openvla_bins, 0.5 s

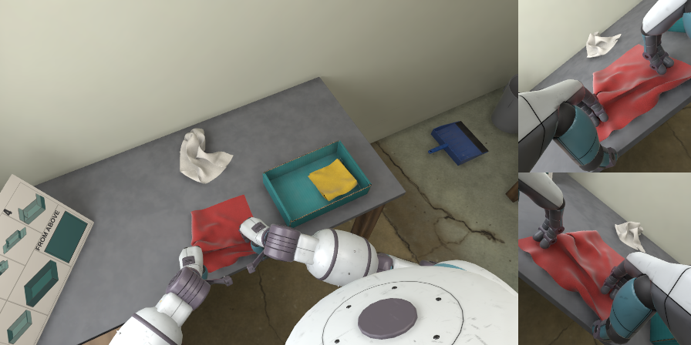R -11 231 1318, 5 54 84, -55 -69 47, 52, tips 21 21 153, 30 94 155, 6 94 154. L -180 307 1279, 4 54 84, 30 79 -53, 52, tips 21 -22 153, 30 -94 155, 6 -95 154. Base. Camera 2007, -4 -52 -85

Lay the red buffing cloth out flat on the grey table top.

137 145 118 128 128 128 112 128 128 128 128 128 127 128 128 128 128 128 128 128 128 128 113 128 128 128 128 128 128 128 129 128 128 128 128
